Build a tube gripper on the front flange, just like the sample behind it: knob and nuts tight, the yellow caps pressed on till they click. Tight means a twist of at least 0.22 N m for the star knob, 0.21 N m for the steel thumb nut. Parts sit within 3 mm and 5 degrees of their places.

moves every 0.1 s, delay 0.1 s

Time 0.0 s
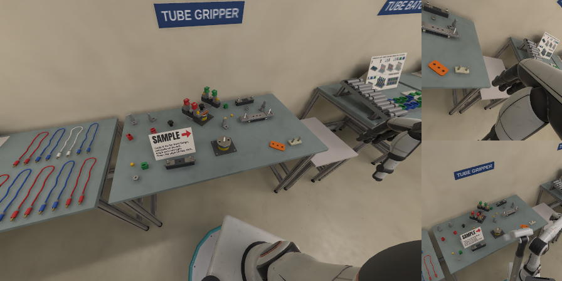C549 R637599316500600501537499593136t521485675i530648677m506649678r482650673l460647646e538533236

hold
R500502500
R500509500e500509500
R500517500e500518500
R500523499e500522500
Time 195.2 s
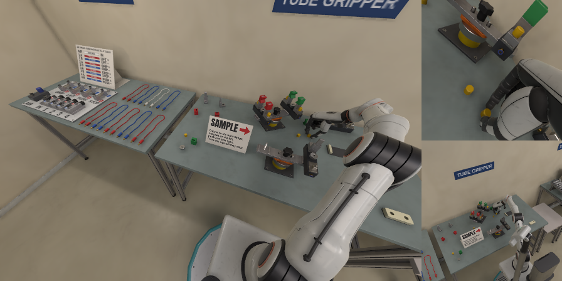C550 R652656395499600500461499592005t522546677i523583679m509562606r486557594l469555584e599571294

Rt501510497i501490496m500499495r500500496l501501497
Rt501515495i502486494l501501496
Rm500500495r500500496
R500498500t502515496i503486496m500500495r500500496l501501496
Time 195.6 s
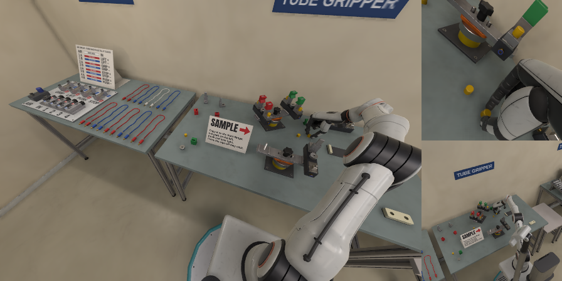C550 R652656395499600500461499592003t521547676i523580678m509561602r486557591l470556582e599571294

R500495500r500500496
R499490499i502486495m500500496r500501496l501501497
R497482496501498500500i501485495m500500496r500501496l500501497
R494475493500496499500
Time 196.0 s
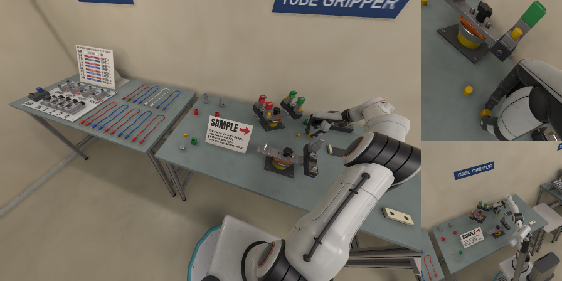C550 R652655395499600500461499592002t521548676i524581679m509562597r486557586l470557578e599571293

R490469486500494500500m500500496r499501496l500501497
R485465480500490500500
R481463471499487500500m500501497r499501497l500501498
R476461465499484501500
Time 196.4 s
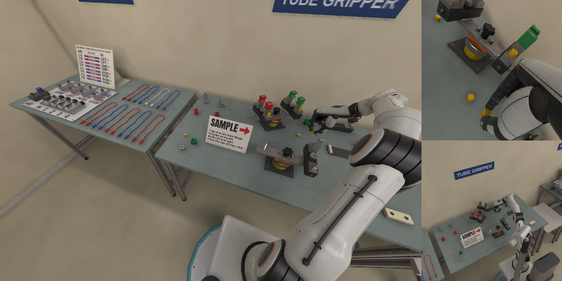C550 R648642390500600502452499588003t521547676i523580678m509562592r486559581l470559574e596564289

R472462462499482501500t503515496m500502498r500502499
R470466462498481501500
R470466462498481501500
R471467462498481502500
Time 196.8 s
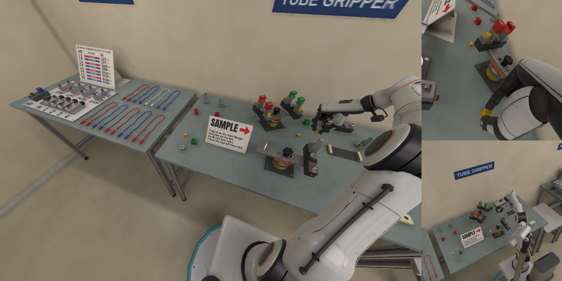C549 R637626374501600503431499572004t521547676i523580678m509564590r486560580l469559573e588552280

R473471464497481502500
R476477468497483502500
R479485473497485502500
R482492477497487502500
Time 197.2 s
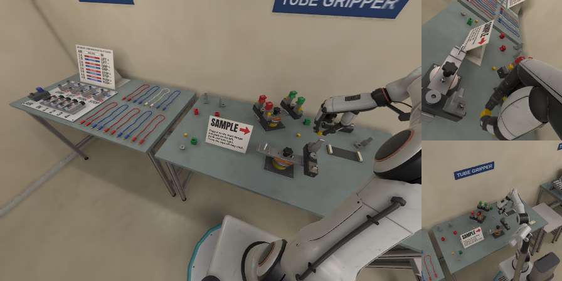C549 R625613359501600503414499551004t521547676i523580678m509565589r486560580l469559573e581545273

R487502483497491502500
R493510489498494501500
R497512495
R499509498
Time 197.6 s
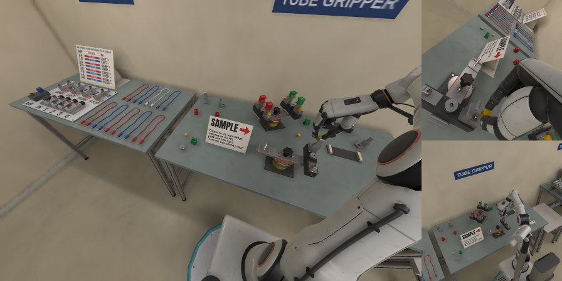C549 R620614352500600502407500538004t521547676i523580678m509565589r486560580l469559573e578542271

hold
hold
hold
R499501499499500500500
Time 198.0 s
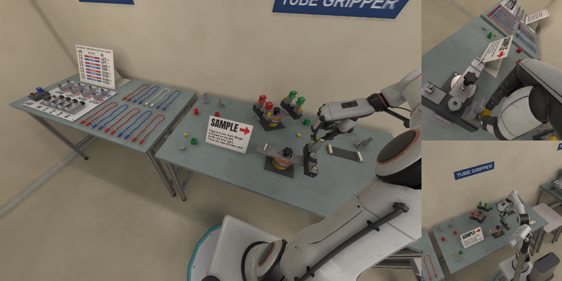C549 R619616351499600501407499537004t521547676i523580678m509565589r486560580l469559573e579543271

R499503498
R499503498
R499503498
R500504498
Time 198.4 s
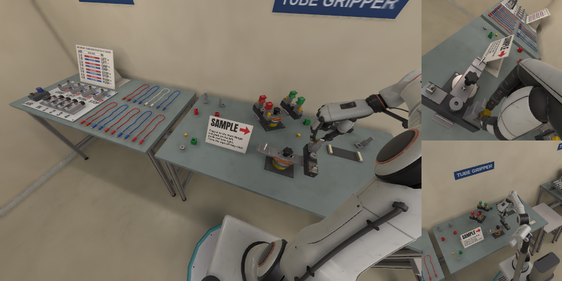C549 R619617351499600499407500537004t521547676i523580678m509565589r486560580l469559573e579543271

R500504498
R500504498
R499504499
R499504499t502515496i502486495r500501499
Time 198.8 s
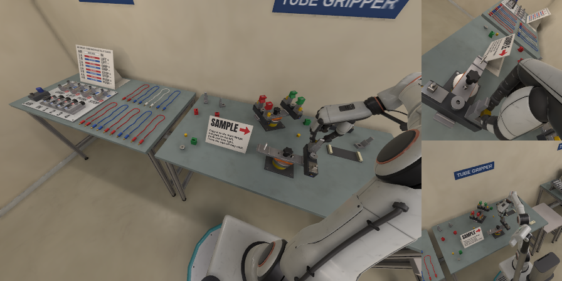C549 R619619351499600500407500537002t522549676i523579678m509564589r486561580l469559573e579543271

R499502499
R500501499
hold
hold
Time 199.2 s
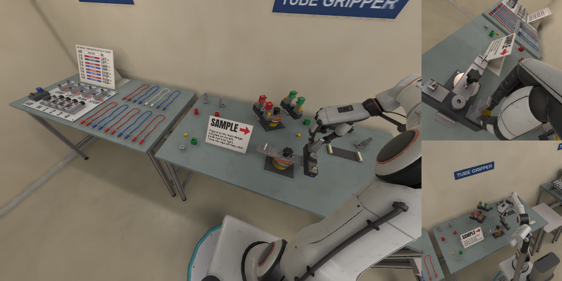C549 R619621351499600500407500537003t521547677i523580678m509564589r486561579l469559573e579543271

hold
Rt501508498i501492498
Rt500501500i500499500
Rt500499500i500501500
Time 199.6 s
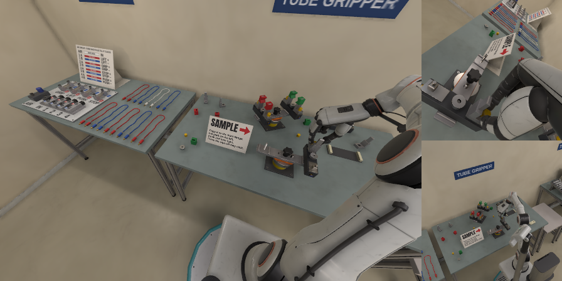C549 R619621351499600500407500537004t521547677i523581679m509564589r486561579l469559573e579543271

R499499499t500498500i500501500
Ri500502499
Rt500498500i499503500
Rt501495499i499509499m500497504r500498505l501498503
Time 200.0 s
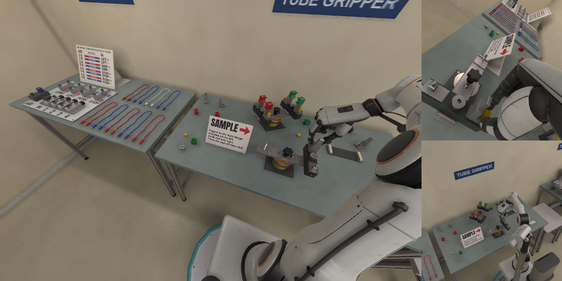C549 R619621351499600500407500537008t521544677i523583678m509564589r486561579l469559573e579543271

Rt500496500i499507500m500499505l501496505
Rt500499500m500499510r500497509l500498507
Rt500502500m499500507r500499506l500499505
R499497499m499500504r500500505
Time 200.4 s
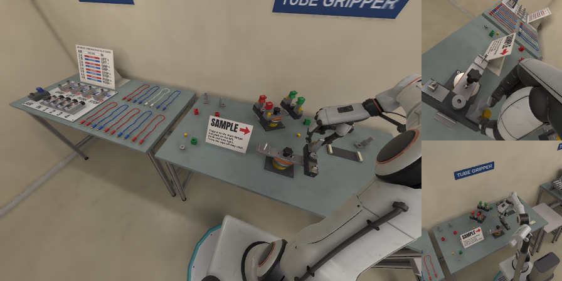C549 R619621351499600500407500537014t521541677i522590678m509562595r486559585l470556578e579543271

R499492499i500499500m500500503r500500503l500500502
R500490499t500501500m500500503r500500503l500500502
R502490497m500500503r500500503l500500503
R506493496m500500503r500499502
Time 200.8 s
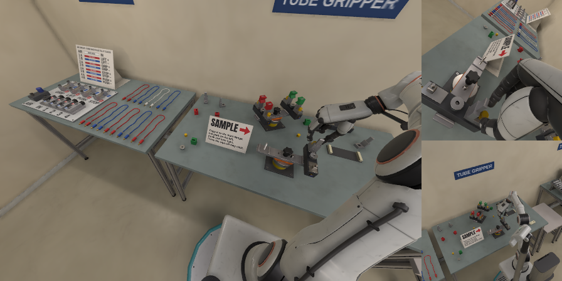C549 R619618351500600500407500537012t522543677i522590678m509562601r486558591l469556582e579543271

R510496495m500500503r500499502l501500502
R512500495
R511501496499500500500
R507500497
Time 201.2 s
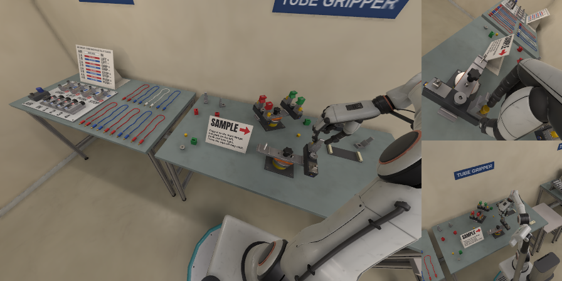C549 R624617349499600500407500537011t522543677i522590678m509562605r486557594l470556585e581544271

hold
hold
hold
R499500499
R499503499
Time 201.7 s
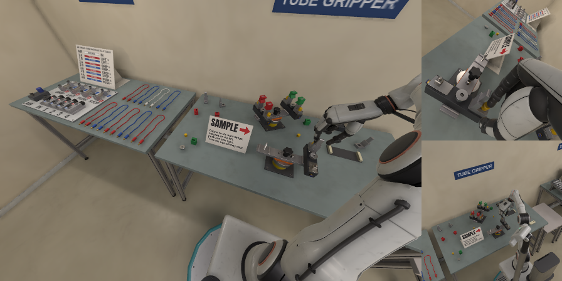C549 R625617349499600499407500537011t522543677i522590678m509562605r486557594l470556585e582545272

R499505499
R500507498
R500508498
R501508498
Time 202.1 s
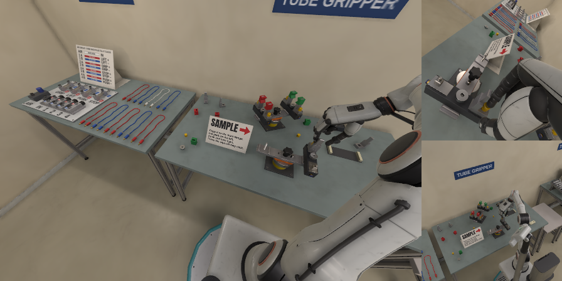C549 R625618349499600499407499537011t522543677i522589678m509562605r486557594l470556585e582545272

R501509498i500502500
hold
R501509498i499503501
hold
hold
